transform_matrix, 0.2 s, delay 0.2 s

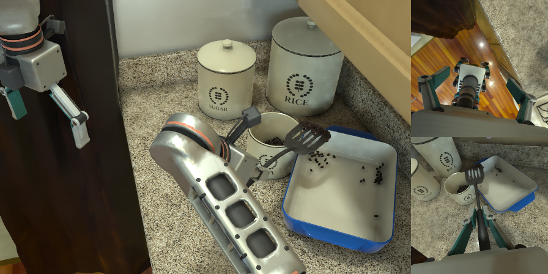R 588 -375 154, 68 -16 -71, -23 -97 0, 18. L 418 -31 233, 0 0 -100, 0 -100 0, 144. Camera 39 -581 766, 64 37 -67, 50 -86 0
right matrix: 0.694 -0.234 0.681 0.588 -0.168 -0.972 -0.163 -0.375 0.700 -0.002 -0.714 0.154; gripper: 0.018
left matrix: 1.000 0.003 -0.001 0.418 0.003 -1.000 0.000 -0.031 -0.001 0.000 -1.000 0.233; gripper: 0.144

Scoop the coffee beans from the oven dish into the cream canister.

right matrix: 0.709 -0.236 0.664 0.574 -0.167 -0.972 -0.168 -0.297 0.685 0.008 -0.729 0.157; gripper: 0.000
left matrix: 1.000 0.002 0.000 0.418 0.002 -1.000 -0.002 -0.031 0.000 0.002 -1.000 0.233
